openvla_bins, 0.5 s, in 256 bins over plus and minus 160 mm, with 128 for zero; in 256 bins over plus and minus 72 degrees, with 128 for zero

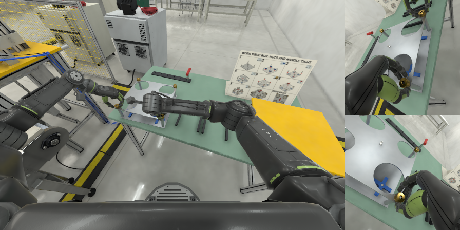R -58 3 613, -1 62 78, 27 -75 60, 24, tips 15 27 124, 24 67 125, 6 67 125, -9 40 61, -21 39 55. L -321 -55 659, 0 61 79, -91 32 -25, 24, tips 16 -28 124, 24 -66 125, 6 -68 125, -10 -40 61, -21 -40 55. Base. Head 0 52. Camera 593, 0 -62 -79

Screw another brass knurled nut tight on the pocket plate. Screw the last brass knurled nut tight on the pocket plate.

128 128 128 128 128 128 74 129 127 128 128 129 128 128 128 128 127 128 131 128 128 130 128 128 129 128 128 128 74 128 130 129 127 127 129 128 128 128 128 128 131 127 129 130 128 128 128 128 128
